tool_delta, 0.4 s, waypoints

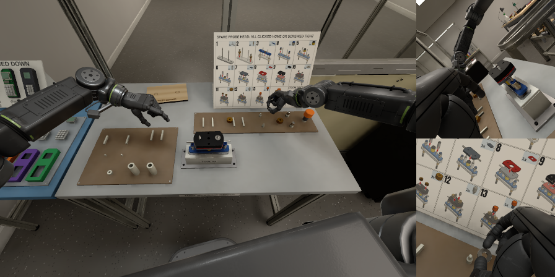R 245 475 502, -45 89 -1, -1 0 100, 6, tips 15 25 91, 16 51 92, 6 36 55, -8 34 50, -18 32 45. L -165 401 364, 43 90 -6, -90 43 12, 46, tips 12 1 103, 13 -79 103, 5 -36 62, -8 -33 55, -18 -32 50. Base. Head -13 53. Camera 535, 0 80 59, 100 0 0

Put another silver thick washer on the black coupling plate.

R649409502513502475494t500503499i500497499m500500501r500500500l501500500 L500500500500500500499t500500500i500501500m500500500r500500499l500500500 B500500500 E500500
